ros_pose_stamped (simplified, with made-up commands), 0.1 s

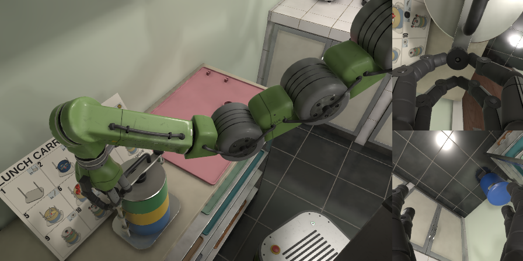R 409 -397 201, 0 0 -100, 42 91 0, 126, tips 18 -74 147, 18 74 147, -18 74 147, -18 -74 147. L 272 739 244, -1 1 -100, -78 -63 0, 21, tips 19 18 146, 18 -19 146, -18 -4 145, -18 5 145. Base. Camera -148 760 859, 59 -37 -72, -53 -85 0
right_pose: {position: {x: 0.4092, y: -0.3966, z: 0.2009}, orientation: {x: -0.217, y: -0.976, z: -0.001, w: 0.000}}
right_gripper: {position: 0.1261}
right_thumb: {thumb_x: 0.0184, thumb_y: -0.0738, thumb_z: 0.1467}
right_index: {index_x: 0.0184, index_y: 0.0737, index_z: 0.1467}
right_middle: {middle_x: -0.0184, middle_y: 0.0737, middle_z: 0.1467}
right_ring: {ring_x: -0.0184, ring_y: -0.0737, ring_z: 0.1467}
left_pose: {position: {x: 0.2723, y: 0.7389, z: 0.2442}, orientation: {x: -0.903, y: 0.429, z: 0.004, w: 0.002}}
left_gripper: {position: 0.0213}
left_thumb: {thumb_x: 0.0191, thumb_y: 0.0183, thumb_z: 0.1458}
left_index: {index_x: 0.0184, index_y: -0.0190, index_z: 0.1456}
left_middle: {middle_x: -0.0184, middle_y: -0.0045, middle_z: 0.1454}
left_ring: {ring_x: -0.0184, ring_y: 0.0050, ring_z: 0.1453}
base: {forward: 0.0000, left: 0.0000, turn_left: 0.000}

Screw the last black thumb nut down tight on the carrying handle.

right_pose: {position: {x: 0.4093, y: -0.3968, z: 0.2008}, orientation: {x: -0.217, y: -0.976, z: -0.001, w: 0.000}}
right_index: {index_x: 0.0184, index_y: 0.0736, index_z: 0.1467}
right_middle: {middle_x: -0.0184, middle_y: 0.0736, middle_z: 0.1467}
right_ring: {ring_x: -0.0184, ring_y: -0.0736, ring_z: 0.1467}
left_pose: {position: {x: 0.2738, y: 0.7388, z: 0.2449}, orientation: {x: -0.888, y: 0.460, z: 0.004, w: 0.001}}
left_gripper: {position: 0.0066}
left_thumb: {thumb_x: 0.0183, thumb_y: -0.0050, thumb_z: 0.1349}
left_index: {index_x: 0.0184, index_y: 0.0141, index_z: 0.1288}
left_middle: {middle_x: -0.0184, middle_y: 0.0259, middle_z: 0.1241}
left_ring: {ring_x: -0.0184, ring_y: -0.0254, ring_z: 0.1249}
base: {forward: 0.0002, left: -0.0001, turn_left: 0.000}
